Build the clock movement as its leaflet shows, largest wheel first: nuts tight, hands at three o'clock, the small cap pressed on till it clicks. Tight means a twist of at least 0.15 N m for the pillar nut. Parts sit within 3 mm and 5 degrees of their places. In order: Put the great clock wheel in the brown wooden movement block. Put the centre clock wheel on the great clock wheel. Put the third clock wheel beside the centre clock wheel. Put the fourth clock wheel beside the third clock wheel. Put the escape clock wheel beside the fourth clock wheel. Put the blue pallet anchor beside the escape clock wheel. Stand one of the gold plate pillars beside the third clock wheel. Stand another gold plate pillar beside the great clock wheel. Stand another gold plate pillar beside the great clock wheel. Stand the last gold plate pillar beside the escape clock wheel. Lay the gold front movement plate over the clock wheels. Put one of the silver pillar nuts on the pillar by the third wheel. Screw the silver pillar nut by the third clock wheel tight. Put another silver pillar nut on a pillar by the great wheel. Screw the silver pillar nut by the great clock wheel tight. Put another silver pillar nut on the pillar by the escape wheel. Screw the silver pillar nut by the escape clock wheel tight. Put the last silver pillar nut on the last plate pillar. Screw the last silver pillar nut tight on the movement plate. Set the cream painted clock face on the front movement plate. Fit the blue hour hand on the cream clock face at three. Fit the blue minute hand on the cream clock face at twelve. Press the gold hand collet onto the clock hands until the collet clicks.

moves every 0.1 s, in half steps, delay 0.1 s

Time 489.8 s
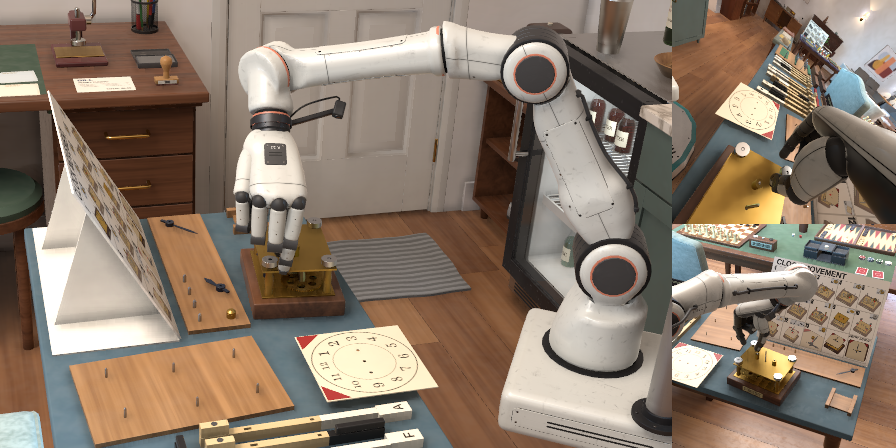C527 R491704622499600498513498401016t521540677i522593678m509562605r486557594l470555585e583625640

R438502499
R453502477
R492500467
R542496477
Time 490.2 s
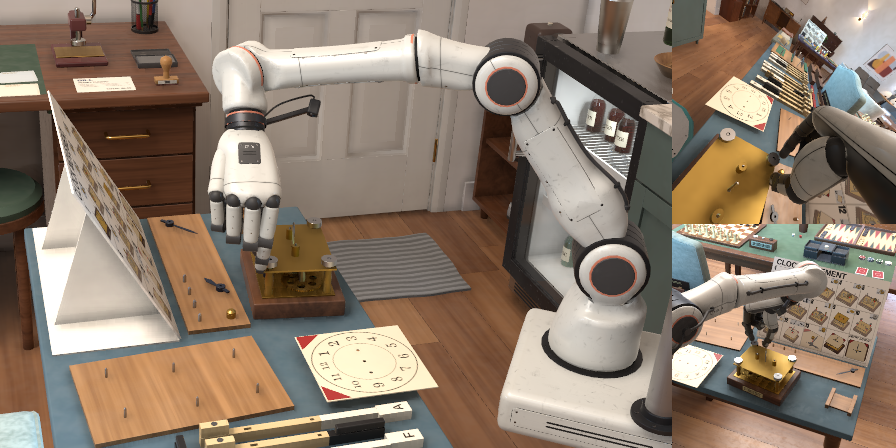C527 R482705620501600498513498401015t522541677i522593678m509562605r486557594l470555585e574631641

R568496501
R550496527
R511496536
R463500524t500501500
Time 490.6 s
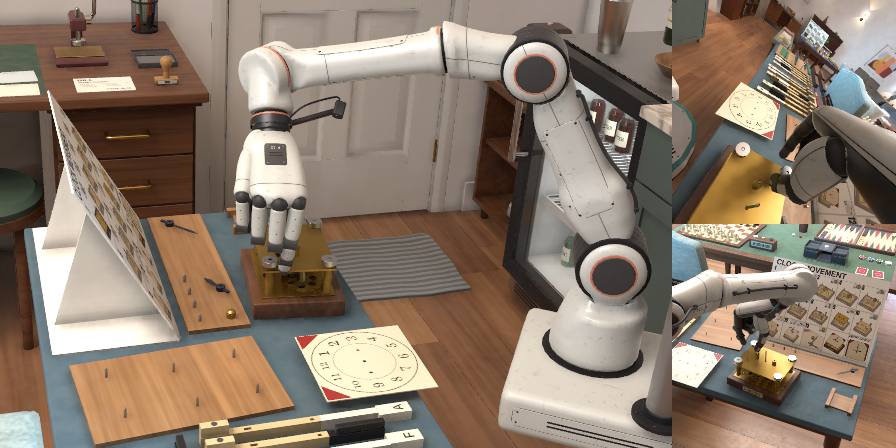C527 R491704622499600498513498401016t521540677i522593678m509562605r486557594l470555585e583625640

R438500499
R453500477
R492502467
R542498477
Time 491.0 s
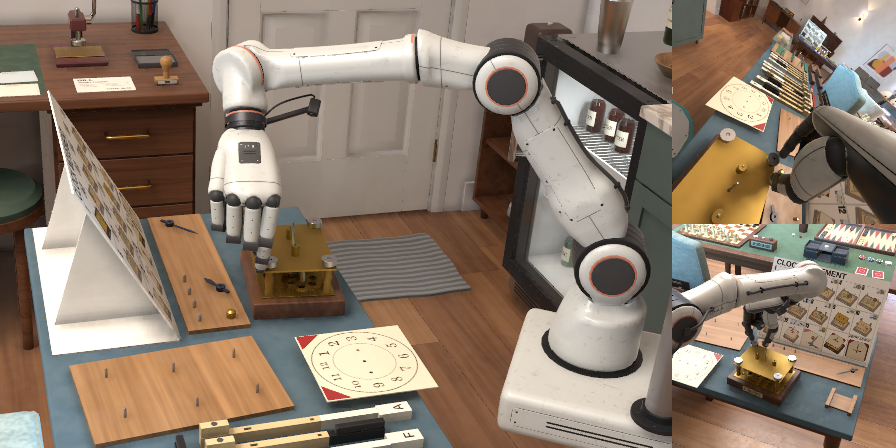C527 R482705620501600498513498401015t521541677i522593678m509562605r486557594l470555585e574631641

R566496502
R550494527
R511496536
R463500524
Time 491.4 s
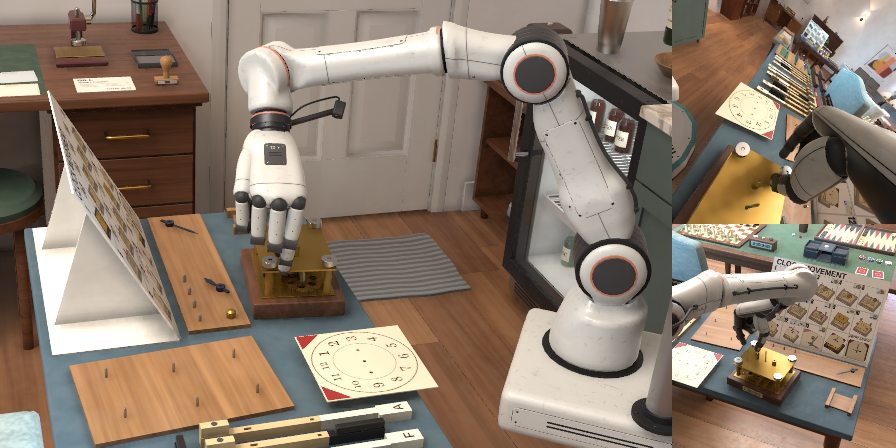C527 R491704622499600498513498401015t521540677i522593678m509562605r486557594l470555585e583625640

R436500501
R451500496
R484502502
hold
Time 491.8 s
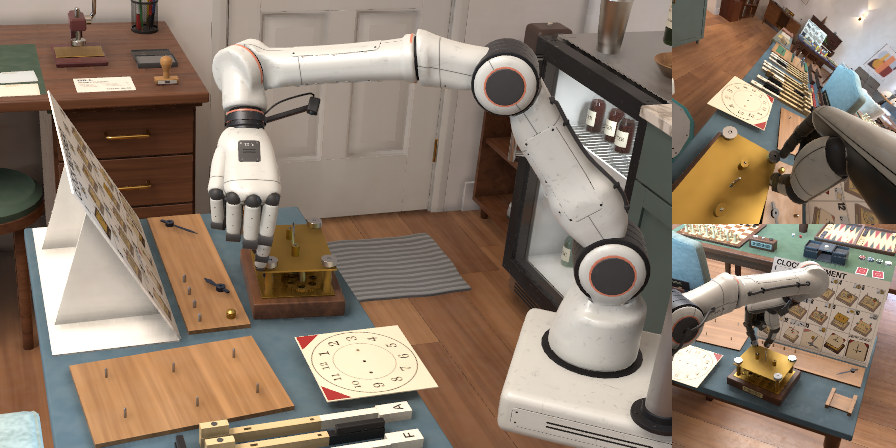C527 R481704623501600498513498401015t521541677i522593678m509562605r486557594l470555585e574631642

hold
R503498481
R512498464
R541498475
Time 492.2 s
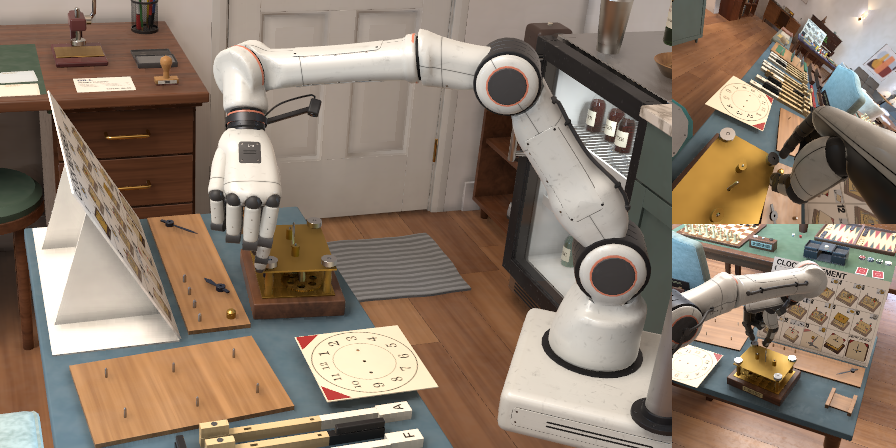C527 R482704620501600498513498401015t521541677i522593678m509562605r486557594l470555585e574631641

R565498504
R550496527
R511496536t503504499
R463500526t501501500
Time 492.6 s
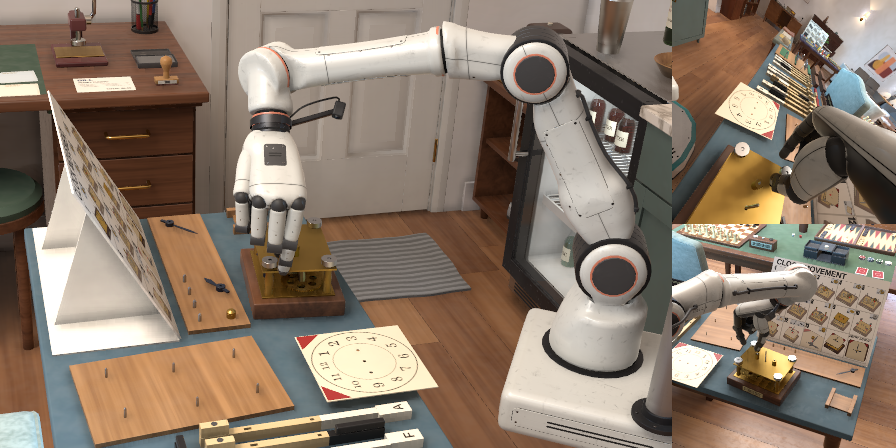C527 R491704622499600498513498401015t521540677i522593678m509562605r486557594l470555585e583625640

R436500501
R453500477
R494502467
R542498477
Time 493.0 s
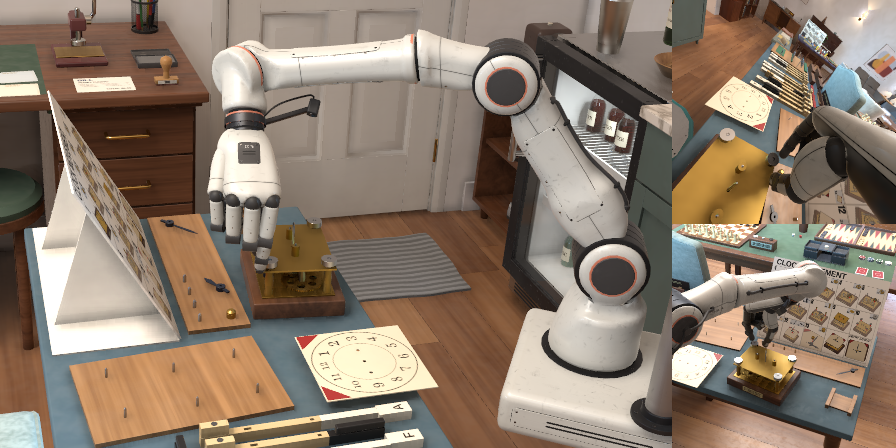C527 R482705620501600498513498401015t522541677i522593678m509562605r486557594l470555585e574631641

R567496504
R552496526
R511496536
R463498524
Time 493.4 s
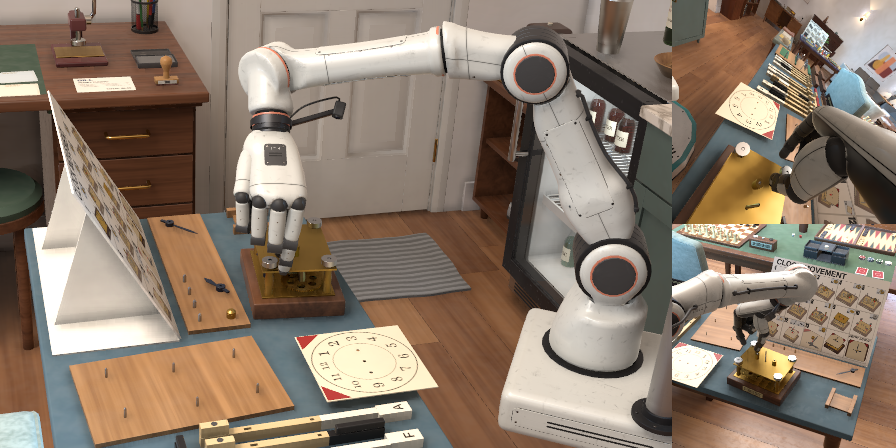C527 R491704621500600498513498401016t521540677i522593678m509562605r486557594l470555585e583625640

R436500499
R455502476
R494502467
R542496477
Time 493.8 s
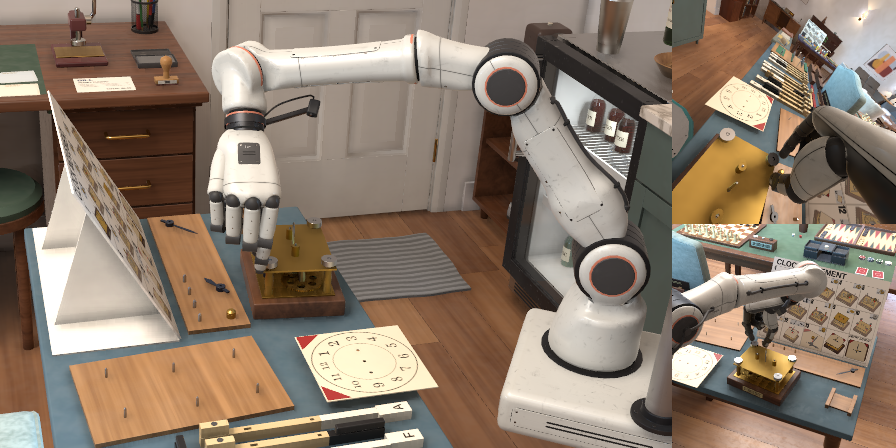C527 R482705621501600498513498401015t522541677i522593678m509562605r486557594l470555585e574631641

R567496504
R552496526
R511496536t502504499
R463500526t500501500
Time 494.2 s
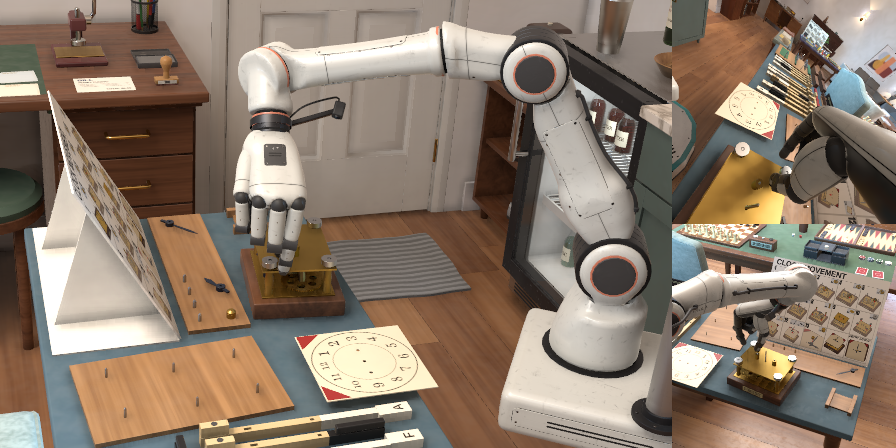C527 R491704621500600498513498401016t521540677i522593678m509562605r486557594l470555585e583625640

R436500499
R453500477
R494502467
R542496477
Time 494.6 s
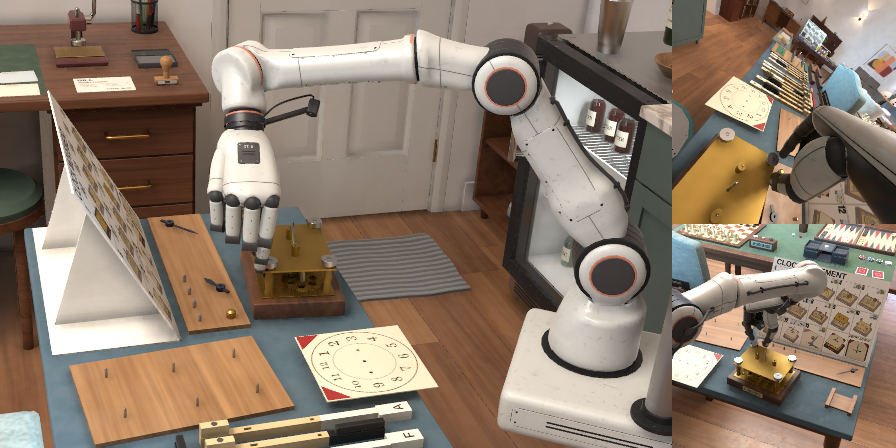C527 R482705620501600498513498401015t521541677i522593678m509562605r486557594l470555585e574631641

R568496501
R552496526
R511496536t503504499
R463500526
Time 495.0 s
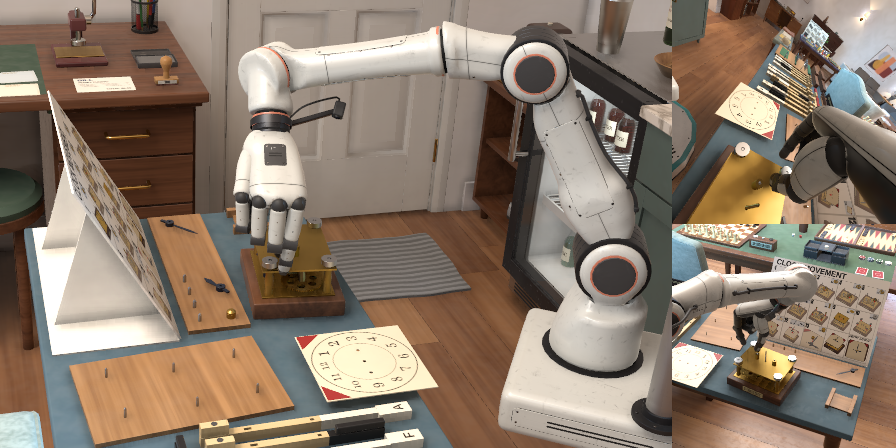C527 R491704622499600498513498401015t521541677i522593678m509562605r486557594l470555585e583625640

R436500499t500500499
R452500475t499499500
R494502467
R542496479
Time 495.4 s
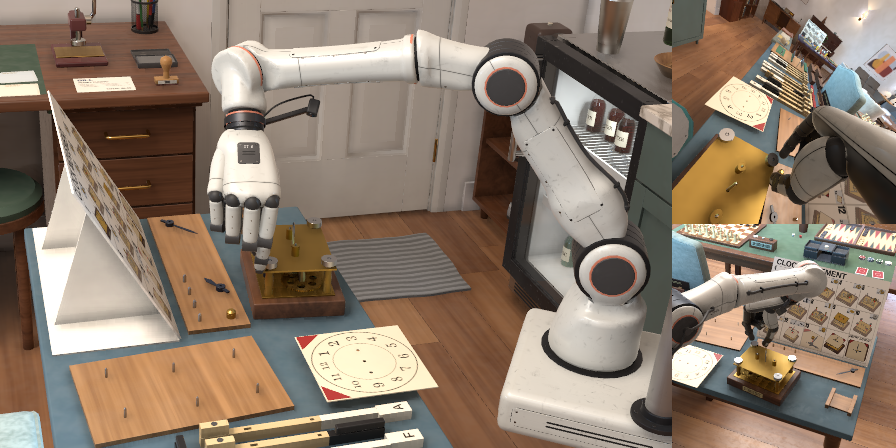C527 R482705620501600498513498401015t521541676i522593678m509562605r486557594l470555585e574631641

R569496503
R552496526t503502500
R509498537
R463500526
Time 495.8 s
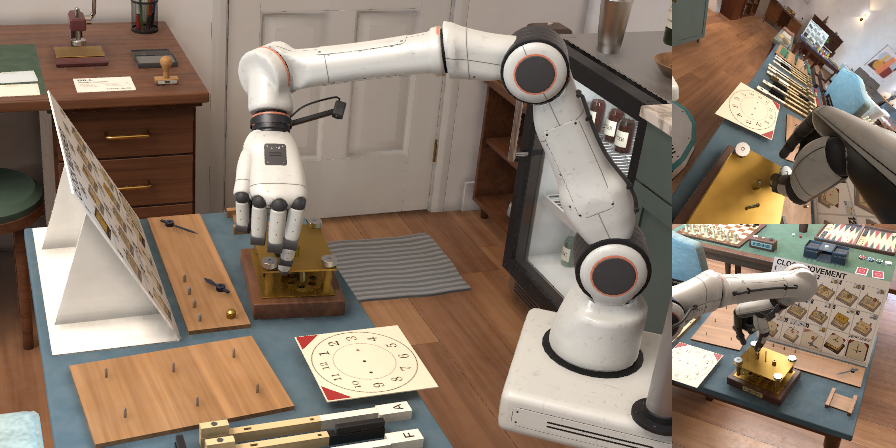C527 R491704622499600498513498401016t521540677i522593678m509562605r486557594l470555585e583625640

R438500499
R452500475
R491502465
R541496475
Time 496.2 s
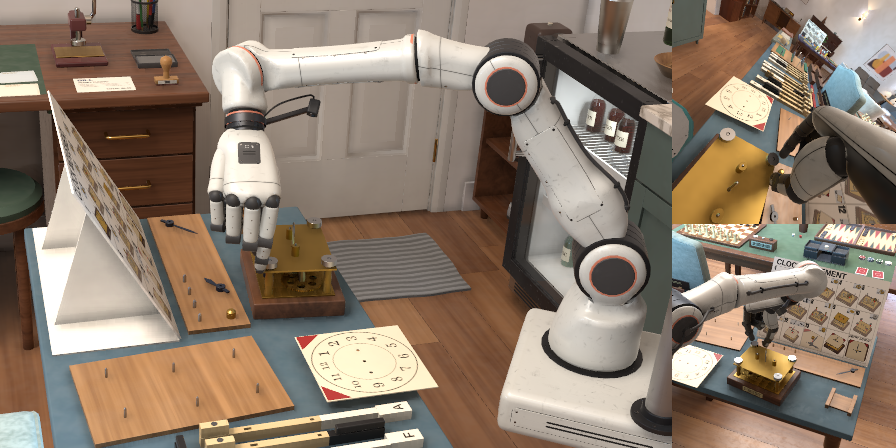C527 R482705620501600498513498401015t522541677i522593678m509562605r486557594l470555585e574631641

R569496503
R550496527
R511498536
R463498524
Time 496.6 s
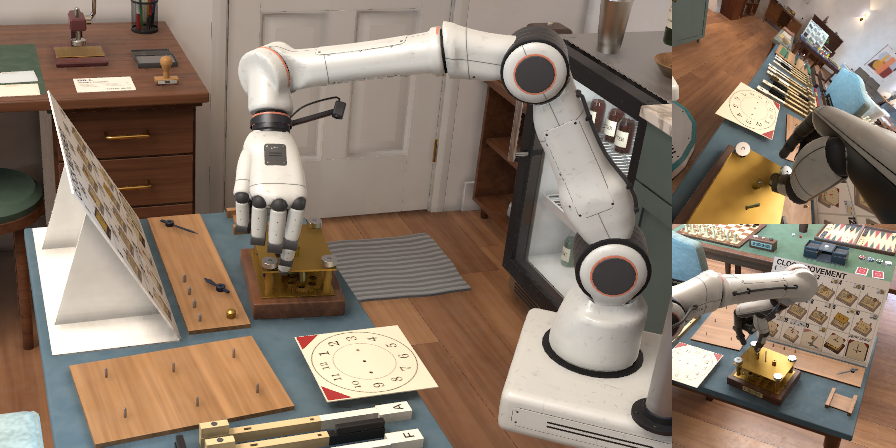C527 R491704621500600498513498401016t521540677i522593678m509562605r486557594l470555585e583625640

R437500503
R451500496
R484502500
hold
